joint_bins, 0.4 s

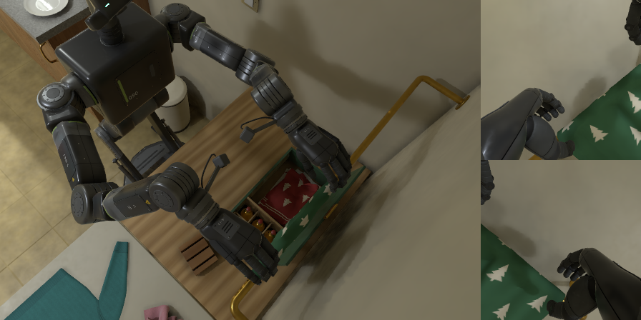R joints 91 23 -40 70 34 -72 20, 696 -194 1391, 57 0 -82, 82 11 56, 50, tips 15 15 124, 21 80 125, 4 80 126, -13 79 121, -28 81 110. L joints 94 4 -45 61 23 -73 30, 695 33 1391, 56 -1 -83, -82 12 -56, 50, tips 15 -15 124, 21 -79 126, 4 -80 126, -13 -80 122, -28 -82 109. Torso joints 381. Base. Camera 694 -314 2052, -23 35 -91, 75 66 7

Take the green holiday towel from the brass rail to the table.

126 127 127 125 127 132 127 134 128 128 128 128 128 128 128 128 128 128 128 128 128 128 128 125 127 127 125 126 132 128 133 128 128 128 128 128 128 128 128 128 128 128 128 128 128 128 128 128 128 128
